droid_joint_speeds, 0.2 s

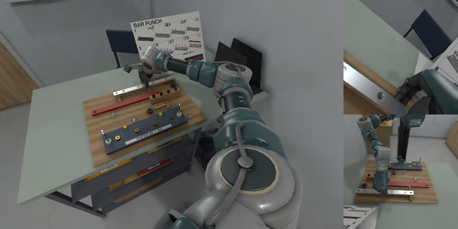R joints 64 63 -68 75 56 -55 39, 642 -452 839, 1 0 -100, 93 -36 1, 20, tips 15 29 124, 23 65 125, 6 64 126, -10 41 58, -21 40 53. Torso joints 630. Base. Camera 106 -64 1348, 43 -48 -76, -75 -67 0

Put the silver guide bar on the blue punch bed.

[0.07, 0.02, 0.03, 0.04, 0.04, -0.11, -0.04, 0.95, 0.000, 0.000, 0.000, 0.000, 0.000, 0.000, 0.000, 0.000, 0.000, 0.001, 0.004, -0.005, -0.001, 0.002, -0.006, 0.000, 0.000, 0.000, 0.00]
